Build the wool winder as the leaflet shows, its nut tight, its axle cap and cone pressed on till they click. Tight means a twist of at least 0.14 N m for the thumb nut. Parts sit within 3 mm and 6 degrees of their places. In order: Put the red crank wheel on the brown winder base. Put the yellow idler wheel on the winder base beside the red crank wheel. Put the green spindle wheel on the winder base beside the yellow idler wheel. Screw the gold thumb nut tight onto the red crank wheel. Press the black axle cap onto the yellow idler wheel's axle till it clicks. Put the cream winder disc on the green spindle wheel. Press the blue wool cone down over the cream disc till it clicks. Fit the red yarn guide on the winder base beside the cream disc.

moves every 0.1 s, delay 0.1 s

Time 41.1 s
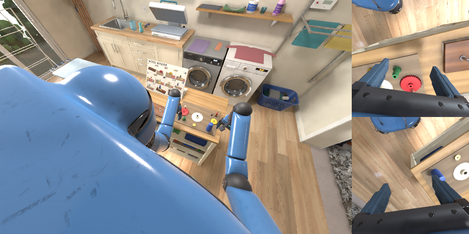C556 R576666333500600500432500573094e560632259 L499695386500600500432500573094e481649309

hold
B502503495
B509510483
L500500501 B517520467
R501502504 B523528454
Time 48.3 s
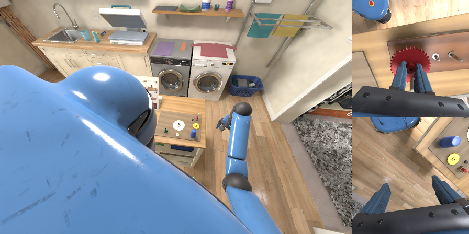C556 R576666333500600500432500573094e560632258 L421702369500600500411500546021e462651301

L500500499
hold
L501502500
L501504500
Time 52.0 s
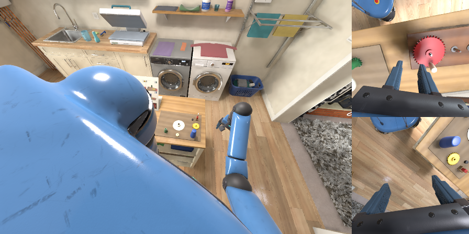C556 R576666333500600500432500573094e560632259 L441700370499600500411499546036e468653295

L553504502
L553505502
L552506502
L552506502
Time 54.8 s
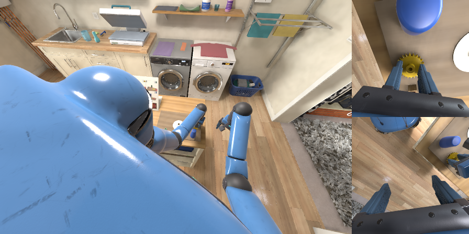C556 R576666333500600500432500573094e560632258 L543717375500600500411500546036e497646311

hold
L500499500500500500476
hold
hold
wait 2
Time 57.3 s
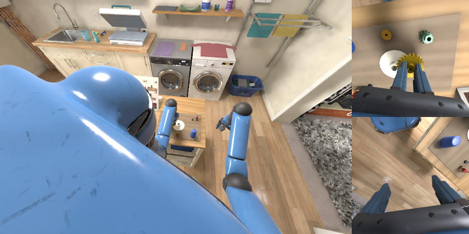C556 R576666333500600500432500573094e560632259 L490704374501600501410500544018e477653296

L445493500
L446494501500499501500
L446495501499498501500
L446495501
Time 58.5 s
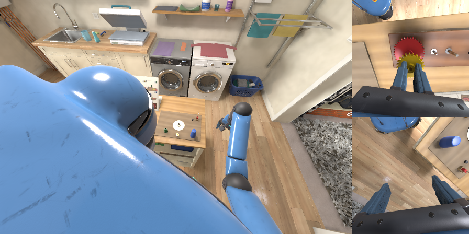C556 R576666333500600500432500573094e560632258 L415698373500600500408500539018e458649306

L461512500500499501500
L475511501
L487508501
L495504500
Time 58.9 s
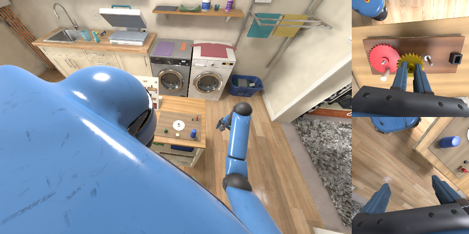C556 R577666333500600500432500573094e560632258 L404703373500600500408500538018e452647309

hold
L500500500
hold
L500500500
L501502500502500502500
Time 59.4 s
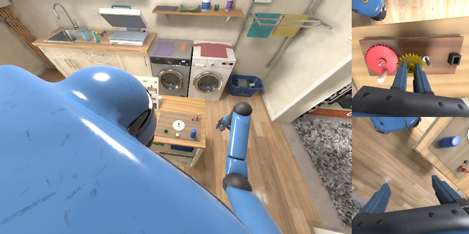C556 R576666333500600500432500573094e560632259 L403704373499600500408499538018e451646309

L501504499505500503500
L501504499505500503500
L500504499504500503500
L500504499
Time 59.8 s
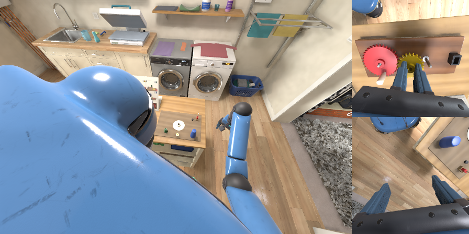C556 R576666333500600500432500573094e560632258 L403705373496600505408494538018e454648306

L501504498
L501505498
L501504499
L501503499
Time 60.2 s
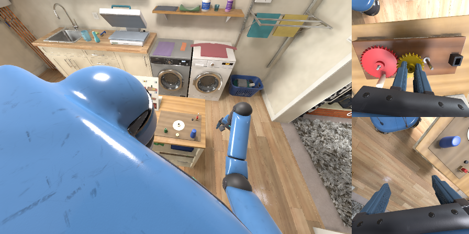C556 R577666333500600500432500573094e560632258 L403707373494600507408492538018e455649305

L500502500
L499502501
L498503502499500499500
L498504502498500498500
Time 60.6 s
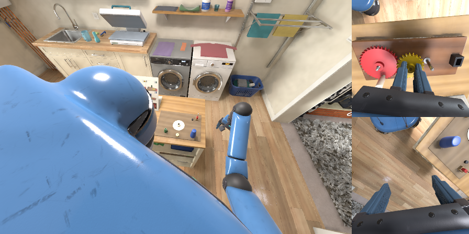C556 R576666333500600501432499573094e560632259 L403708373494600507408492538018e455649306

L499505501496500498500
L500502501496500497500
L500501500497500497500
L500502499498500499500
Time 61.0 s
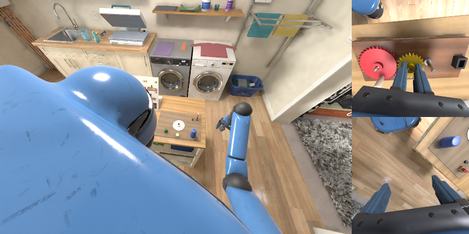C556 R577666332500600500432500573094e560632258 L403709373498600502408497538018e453647308

L500504500499500500500
L501505500
L501505500
L500506500
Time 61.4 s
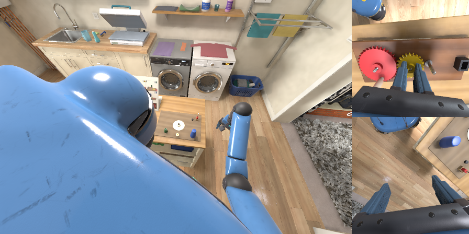C556 R576666333500600500432500573094e560632259 L403711373499600500408499538018e451646310

L500504500
L500502499
hold
hold
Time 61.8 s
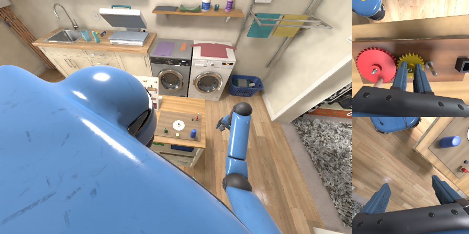C556 R576666333500600501432500573094e560632259 L403712373499600500408499538018e451646310

L501502499500500500515
L500501499500500500513
hold
hold
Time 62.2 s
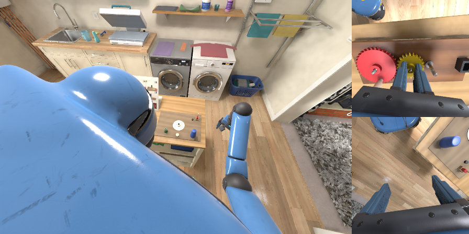C556 R576666333500600500432500573094e560632259 L403712373499600500408499539021e452646309

L500500500
hold
hold
L502492500
L505485499500500499511
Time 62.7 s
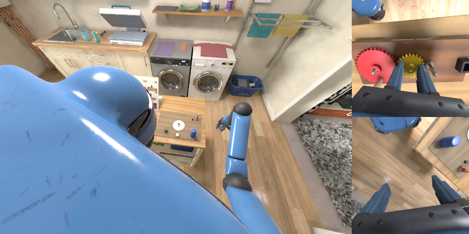C556 R577666333500600500432500573094e560632258 L404711373499600500408499538031e452647309

L518482497
L532481495
L543483494
L548487493
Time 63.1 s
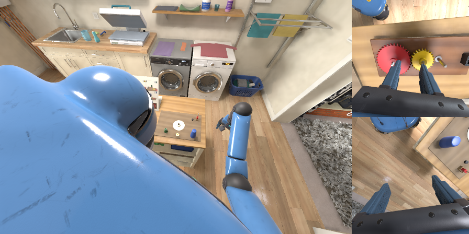C556 R577666333500600500432500573094e560632259 L416703371500600501408499538042e459650304

L551494492
L551499492
L551502493
L551504493
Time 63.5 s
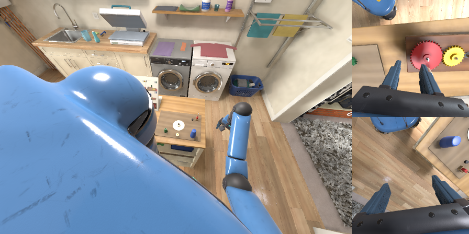C556 R576666333500600500432500573094e560632259 L436702368499600500408499538042e466652296

L551505492
L551505492
L552505492
L551505492
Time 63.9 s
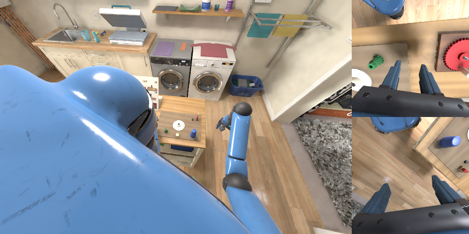C556 R576666333500600500432500573094e560632259 L458704365499600500408499538042e472654288

L545505493
L538504495
L527503497
L516502498
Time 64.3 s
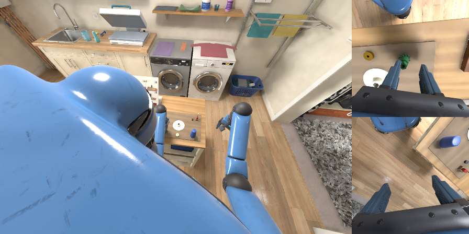C556 R576666333500600500432500573094e560632259 L478706362499600500408499538042e474654283

L507501499
hold
hold
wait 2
L500504500
